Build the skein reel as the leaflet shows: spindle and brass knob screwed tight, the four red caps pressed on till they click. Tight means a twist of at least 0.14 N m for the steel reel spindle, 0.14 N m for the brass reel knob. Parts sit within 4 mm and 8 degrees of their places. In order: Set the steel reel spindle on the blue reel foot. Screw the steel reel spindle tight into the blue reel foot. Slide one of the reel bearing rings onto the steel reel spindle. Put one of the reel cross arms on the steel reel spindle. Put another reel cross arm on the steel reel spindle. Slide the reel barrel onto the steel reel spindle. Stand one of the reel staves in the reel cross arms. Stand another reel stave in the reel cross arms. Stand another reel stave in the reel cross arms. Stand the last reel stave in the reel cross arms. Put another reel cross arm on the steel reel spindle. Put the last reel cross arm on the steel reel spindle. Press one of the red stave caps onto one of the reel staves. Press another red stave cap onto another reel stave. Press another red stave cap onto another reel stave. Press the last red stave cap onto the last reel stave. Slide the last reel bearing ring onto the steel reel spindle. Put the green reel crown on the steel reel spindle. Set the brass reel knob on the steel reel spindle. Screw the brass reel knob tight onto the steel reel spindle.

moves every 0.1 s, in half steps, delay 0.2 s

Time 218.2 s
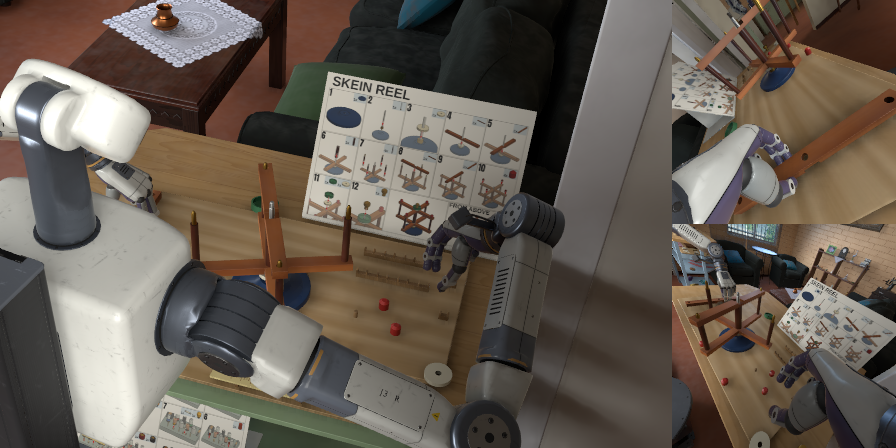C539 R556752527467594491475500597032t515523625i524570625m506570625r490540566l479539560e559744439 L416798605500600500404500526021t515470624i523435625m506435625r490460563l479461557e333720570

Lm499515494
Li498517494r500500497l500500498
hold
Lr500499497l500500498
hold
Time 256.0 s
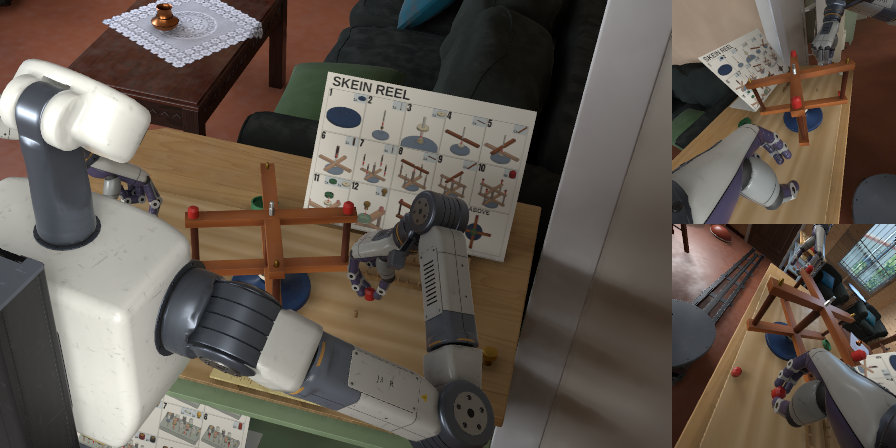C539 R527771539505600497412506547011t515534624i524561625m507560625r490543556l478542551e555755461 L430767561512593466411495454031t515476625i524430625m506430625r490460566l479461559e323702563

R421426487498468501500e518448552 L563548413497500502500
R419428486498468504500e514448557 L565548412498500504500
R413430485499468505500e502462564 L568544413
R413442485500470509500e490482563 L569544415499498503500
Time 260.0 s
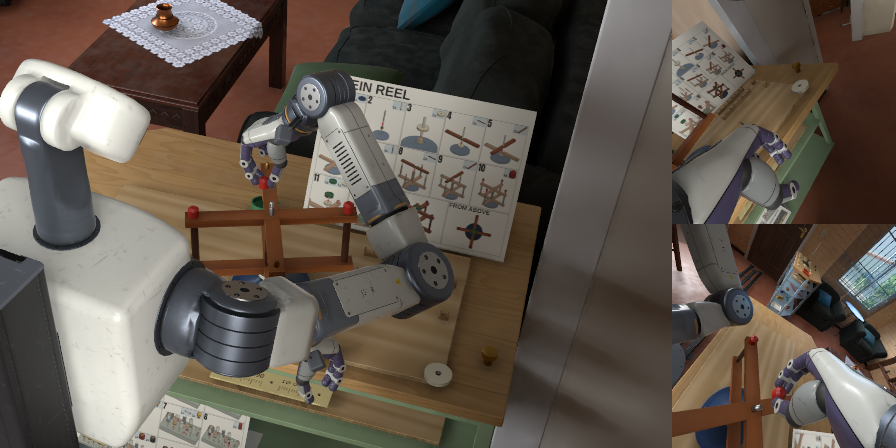C539 R483741576502600500414502551011t515534624i523561625m507560625r490543556l478542551e540737510 L511795507507599492429499429031t515476625i524430625m506430625r490460566l479461559e428760548

R502522593501532502500 L515478574518500499500
R502524568501524502500 L512490565515500498500
R503520542503514501500 L508494551511502499500e491480524
R502514520503506501500 L504498528506500499500
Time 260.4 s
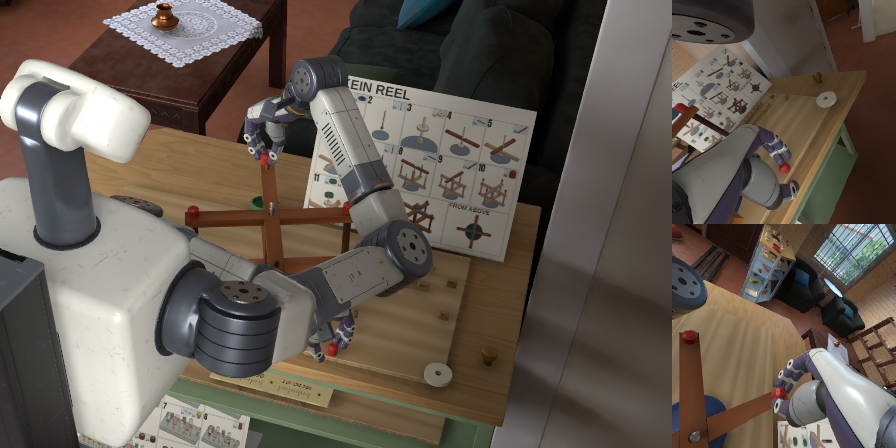C539 R483745596500600499427501569011t515534624i523561625m507560625r490543556l478542551e533735518 L515789522508600504429509430031t515476625i524430625m506430625r490460566l479461559e427755554

hold
hold
hold
hold
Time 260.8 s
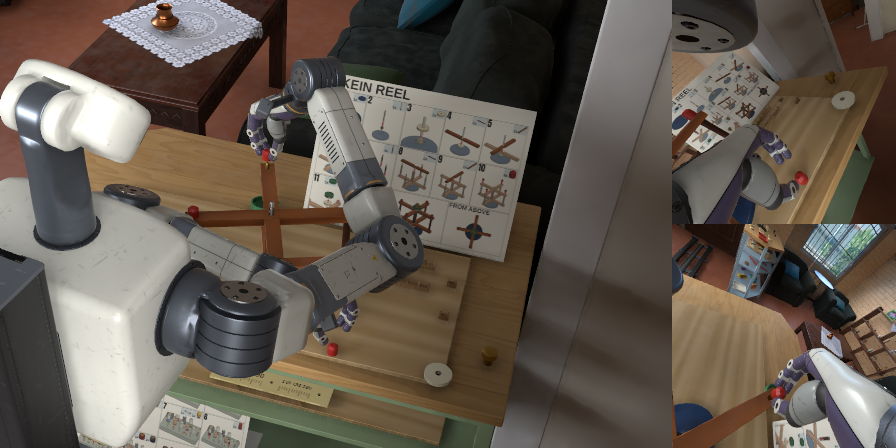C539 R483747600500600500430500572011t515534624i523561625m507560625r490543556l478542551e532736518 L516788527509599508429512431031t515476625i524430625m506430625r490460566l479461559e427753556

L498514501
L497526499502502499500
L497536502
L498536501
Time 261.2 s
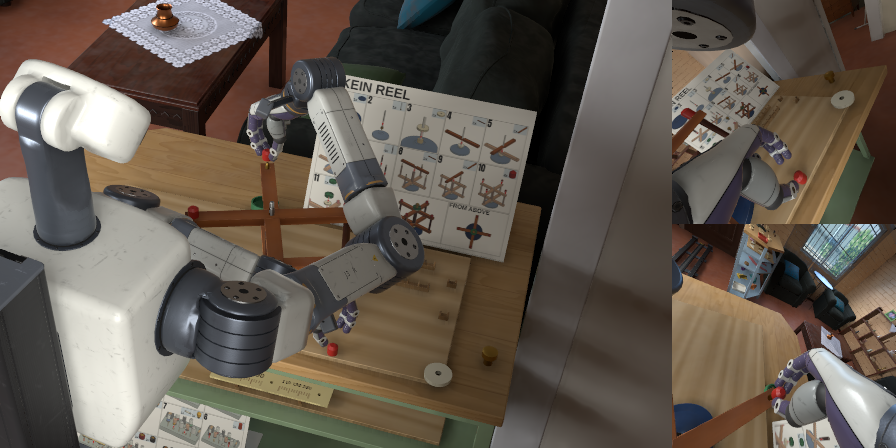C539 R483747600500600500430500572011t515534624i523561625m507560625r490543556l478542551e532736518 L515791527509599508429512431031t515476625i524430625m506430625r490460566l479461559e426754556

L499534503
L500528500e493520488
L500518500
hold
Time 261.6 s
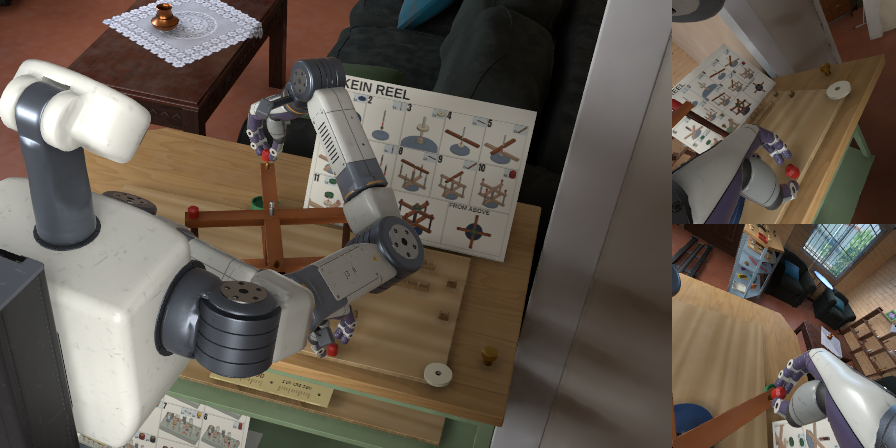C539 R483747600500600500430500572011t515534624i523561625m507560625r490543556l478542551e532736518 L515797528509599509428513431031t515476625i524430625m506430625r490460566l479461559e424757554

hold
Lt500495500i500505500m500505500
hold
Lt500495500i500505500m500505500
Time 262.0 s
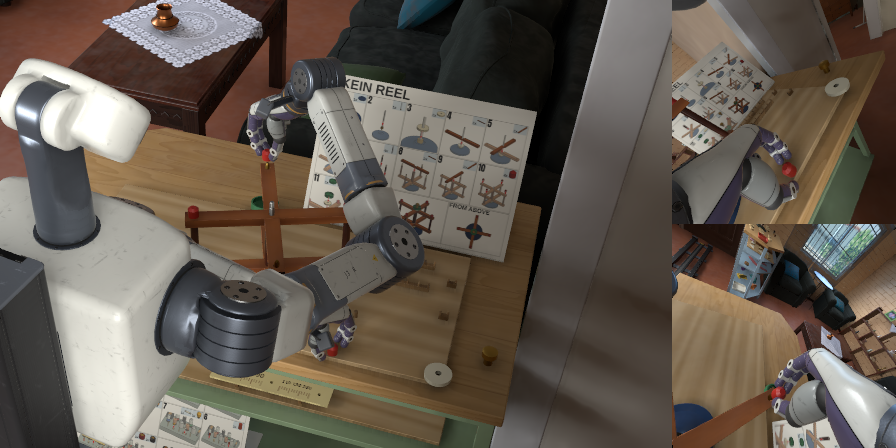C539 R483747600500600500430500572011t515534624i523561625m507560625r490543556l478542551e532736518 L515798528509599509428513431029t515475625i524431625m506432625r490460566l479461559e424758554

Lt500495500i500505500m500505500
Lt499495500i500505500m500505500
Lt499495500i500505500m500505500
Ri499493498m500497499 Lt500495500i500505500m500505500
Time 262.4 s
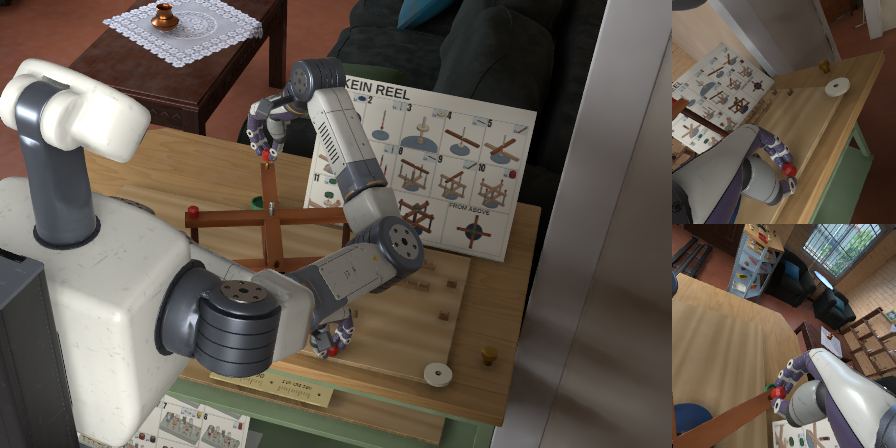C539 R483747600500600500430500572011t515534624i523561625m507560625r490543556l478542551e532736518 L515798528509599509428513431015t515469625i524438626m506438625r490460566l479461559e424758554

Lt500497499i500501499m500501499
Lt501493498i499503499m500502499r500500499l500500499
Lt501489496i499504498m499504497r500500497l500500497
Lt501488496i499506498m499506497
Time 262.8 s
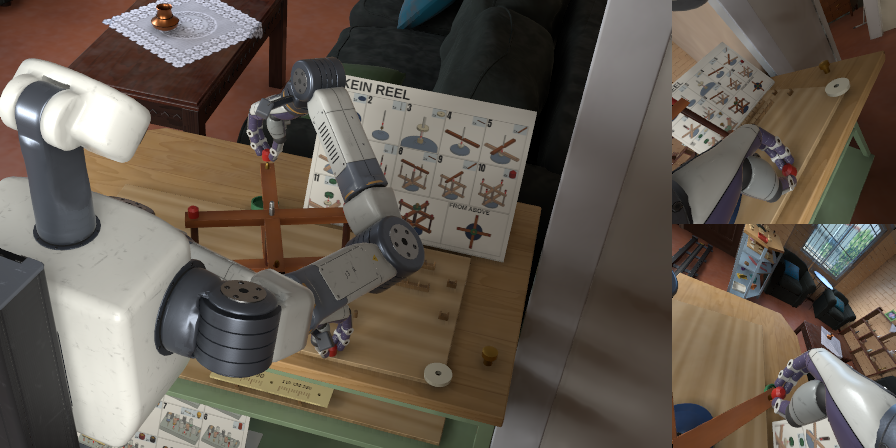C539 R483747600500600500430500572011t515534624i524561625m507560625r490543556l478542551e532736518 L515798528509599509428513431013t515467625i524440625m507440625r490460566l479461559e424758554

Li499507498r500500497l501500497
Lm500506498r500500497l501499498
Lr500500497l501499498
Lt501489497r500500497l500500498
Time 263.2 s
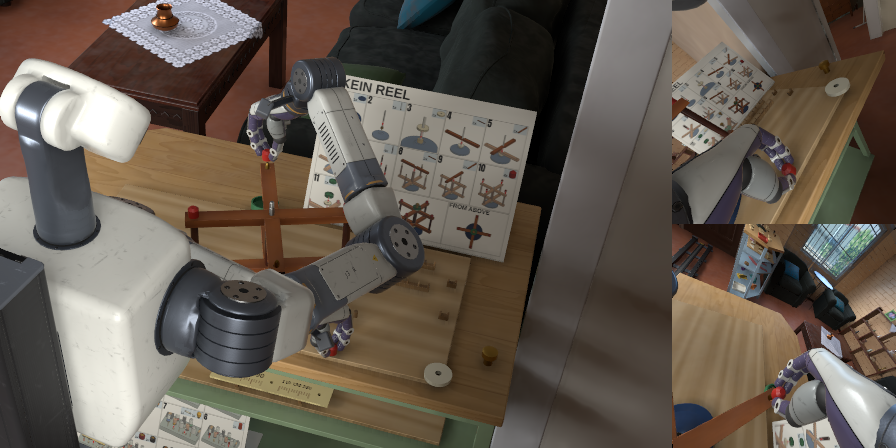C539 R483747600500600500430500572011t515534624i524561625m507560625r490543556l478542551e532736518 L515798528509599509428513431011t515466624i524440625m506441625r490460562l479460556e424758554

hold
L500494500m500505498r500499497l500500498
L500484500502502499500
L501476497505506493500
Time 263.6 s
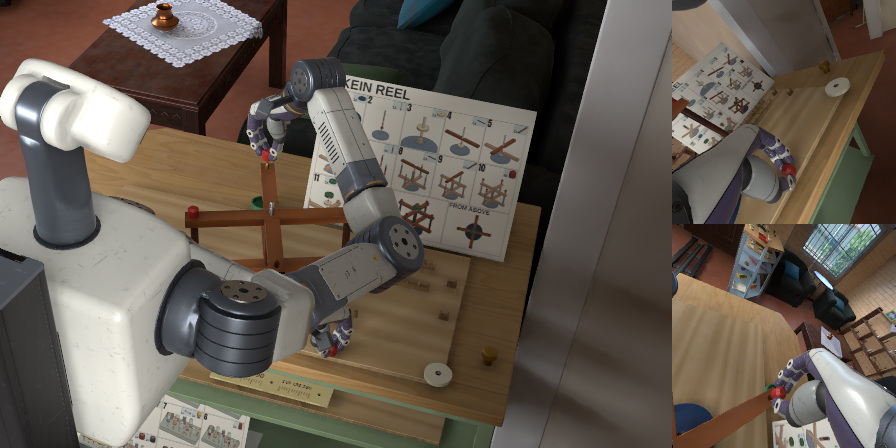C539 R483747600500600500430500572011t515534624i524561625m507560625r490543556l478542551e532736518 L515798528509599509428513431011t515466624i524441625m506441625r490460559l479460553e424758554

L499474494510510485500r499499498l500499499
L495470487515514478500e474522503
L493462479519518473500e466540492
L488448467520520475500r500498499l500499499e469536490
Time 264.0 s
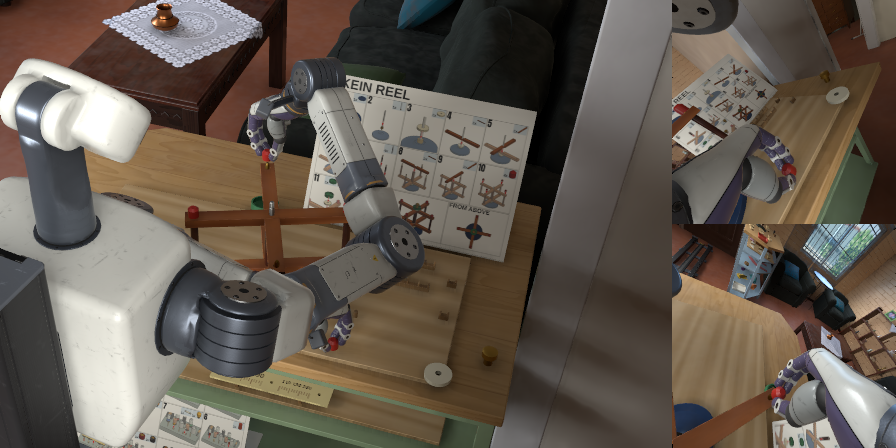C539 R483747600500600500430500572011t515534624i524561625m507560625r490543556l478542551e532736518 L515792527518597514426523437011t515466624i524441625m506441625r490459557l479459552e422759555

L486432455518522478500e484520493
L480418452512520489500
L469408462504516500500
L459398484499512510500e519448529
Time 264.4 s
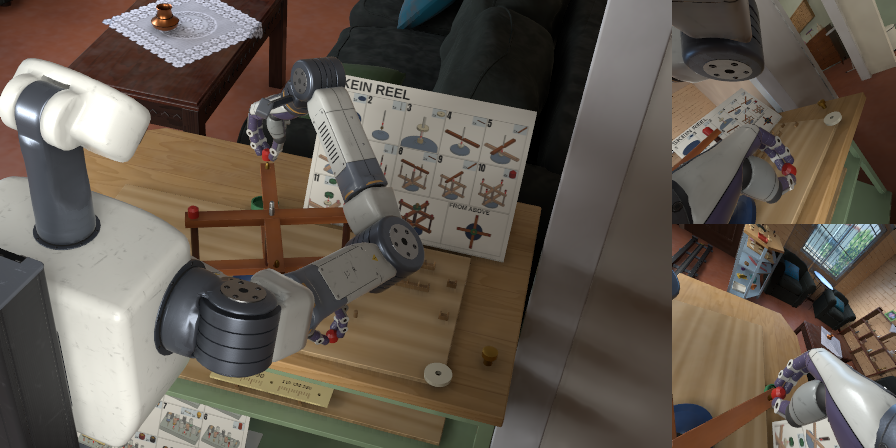C539 R483747600500600500430500572011t515534624i524561625m507560625r490543556l478542551e532736518 L513780519534592521423540451011t515466624i524441625m506441625r490457556l478458551e418763554

L449398508493508516500e516412553
L445400529489504520500e506380575
L443406546486500524500e492366576
L445418557484498525500e471372570
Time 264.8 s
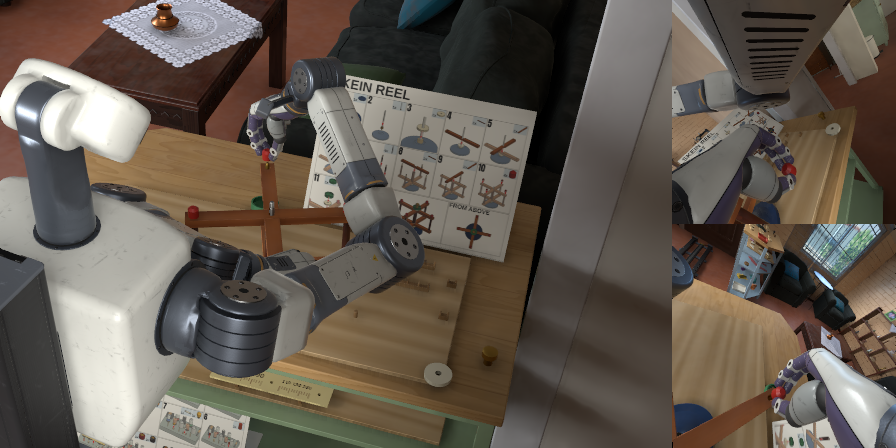C539 R483747600500600500430500572011t515534624i524561625m507560625r490543556l478542551e532736518 L503760519528595516417532455011t515466624i524440625m506441625r490457556l478458551e420748563

L445432566484498525500e449384564
L455460558489498520500e446420547
L468488541493500511500e457462525
L485506522496500505500
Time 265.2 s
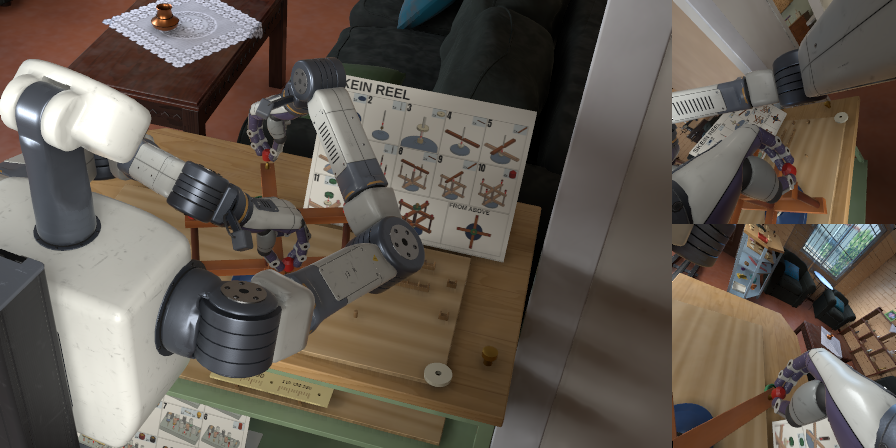C539 R483747600500600500430500572011t515534624i524561625m507560625r490543556l478542551e532736518 L492747530513599507413515452011t515466624i524440625m506441625r490457556l478458551e412727576

L493508508
hold
hold
hold
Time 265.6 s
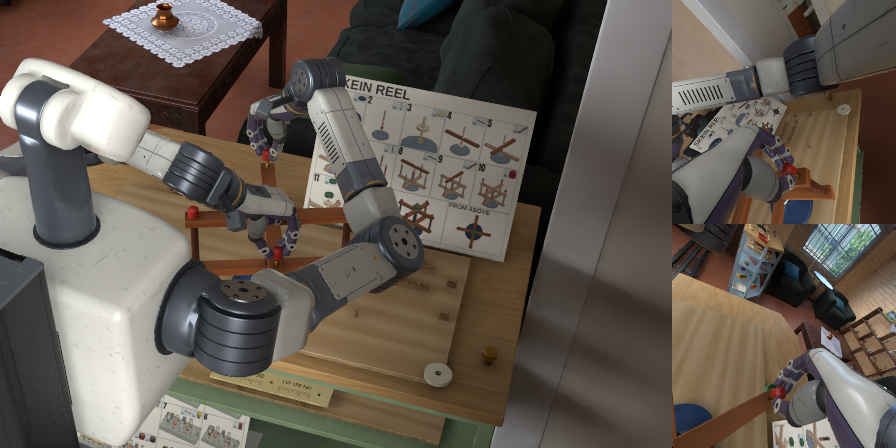C539 R483747600500600500430500572011t515534624i524561625m507560625r490543556l478542551e532735518 L490748533511599505413512452011t515466624i524440625m506441625r490457556l478458551e408726577

R502504499t501516495i498490497m499494498 L502502499502500499500t501483494i498509496m500507497
R503506501499500503500t501519493i498488496m499492497 L502506499t501479493i498511496m500509497
R504508500500500504500t502520492i498487495m500491496 L502508499503500498500t502479492m500509496
R502508499500500504500t502520493 L500508500
R501512497 L500510500i497511496
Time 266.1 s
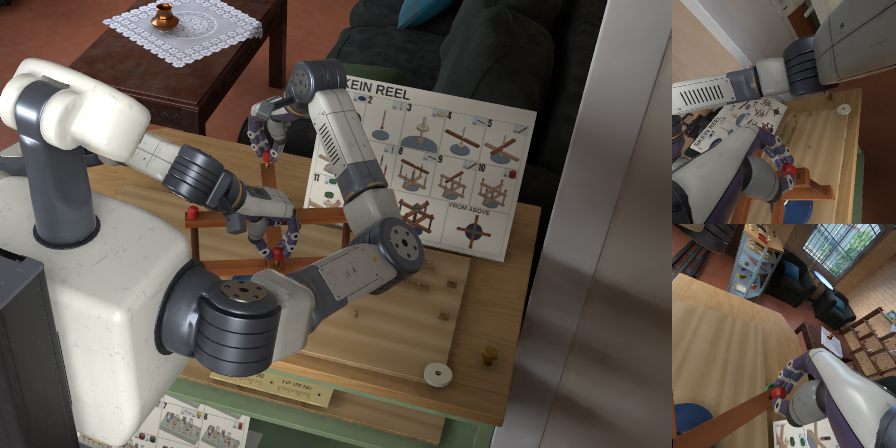C539 R484748600498600500430499572010t515535624i524560625m506560625r490543556l478542551e532736517 L490749533511599507413513452010t514465624i524441625m507441625r490457556l478458551e409727577

R500512500 L500512500
R500514500 L500514500
R500514500 L498514501
R500514500 L498512501
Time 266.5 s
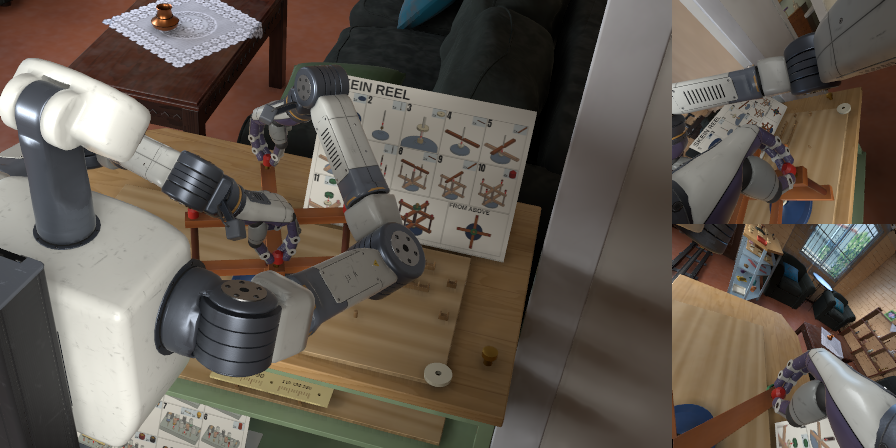C539 R484750600497600500430498572010t514534624i524560625m507559625r490543556l478542551e532738517 L490751533512599507413514452010t515465624i524440625m507441625r490457556l478458551e408728577

R501510502 L501512502
R500510500 L503510501
R500508500t504520493 L500508500
L500508500
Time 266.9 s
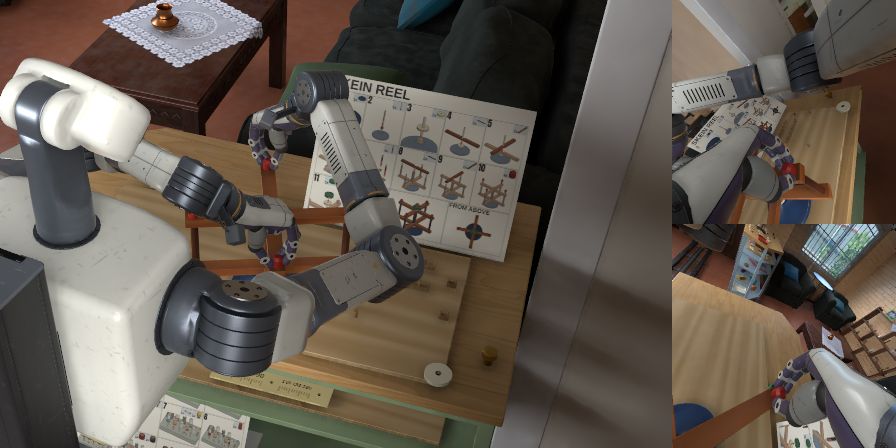C539 R484752600497600500430498572010t514534624i524560625m507559625r490543556l478542551e532739516 L490753533512599507413514452009t515465624i524440625m507441625r490457556l478458551e408729577

L501506502
R503502501 L501500502
R503498501 L501494502
R503494501 L501492502
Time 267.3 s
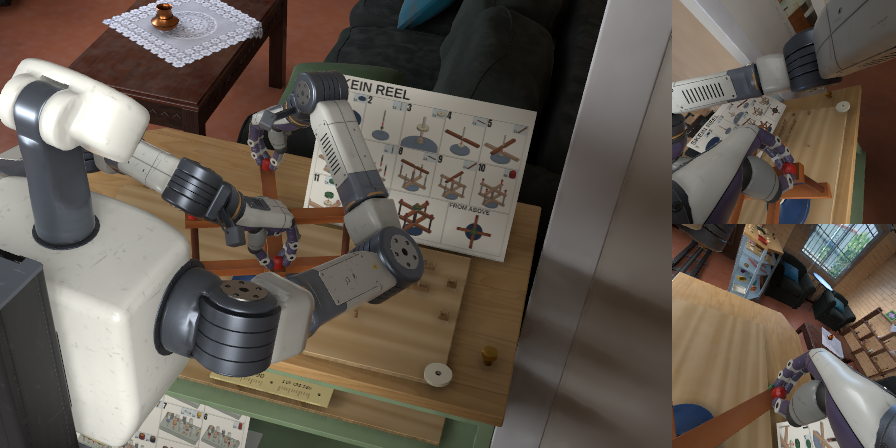C539 R484752600497600500430498572010t515534624i524560625m507559625r490543556l478542551e532739516 L490753532512599507413514452009t515465624i524440625m507441625r490457556l478458551e408729577

R500490500 L500488500501500497500
hold
hold
R500498500
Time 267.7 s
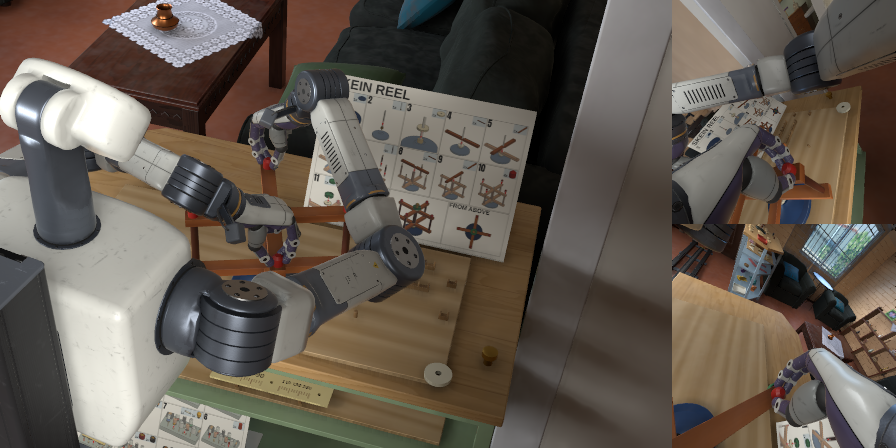C539 R484751600497600500430498572010t515534624i524560625m507559625r490543556l478542551e532738516 L490751533513599507413515452010t515465624i524440625m507441625r490457556l478458551e408729577

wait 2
R500502500 L500502500
R500504500 L500506500
R500506500 L500508500
R500504500t503521492m499493497 L502506499
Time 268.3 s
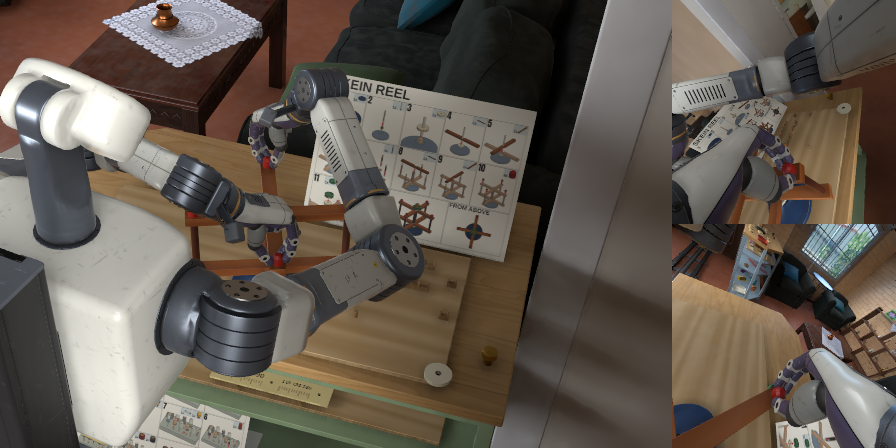C539 R484751600497600500430498572010t515534624i524560625m507559625r490543556l478542551e532739516 L490752533513599507413515452010t515465624i524440625m507441625r490457556l478458551e408729577

Lt503481493i498513495m499510495
R500500500 L500500500
L500500500
hold
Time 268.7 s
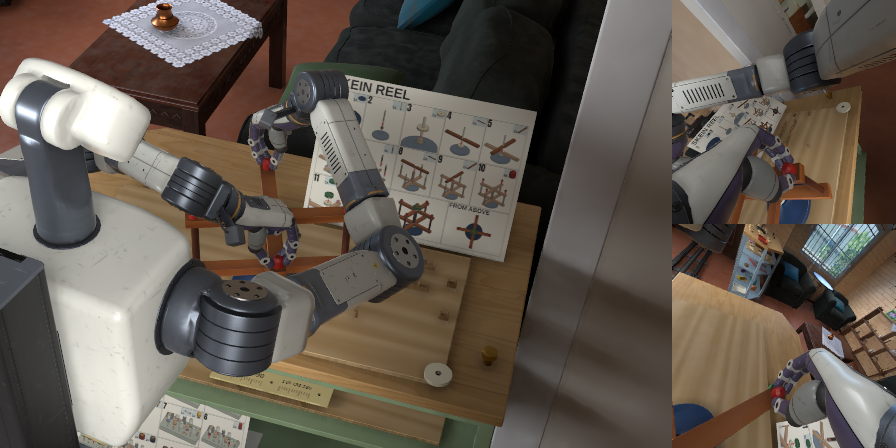C539 R484752600497600500430498572010t515534624i524560625m506559625r490543556l478542551e532739516 L490753533513599507413515452009t515465624i524441625m506441625r490457556l478458551e408729577

hold
Rt502511497i499494498m500496499 Lt501490497i498506498m500505498
Rt500499500i500499500m500499500 Lt501500500i500501500m500501500
Rt500498500i500502500m500502500 Lt500502500i500498500m500498500
Rt500496500i500504500m500504500 Lt500503500i500496500m500496500
Rt500491500i500510500m500511500r500499502l500499501 Lt500509500i500490500m500489500r500501502l500501501
Rt500491500i500510500m500510500r500500504l500498505 Lt500510500i500490500m500488500r500503503l501503503
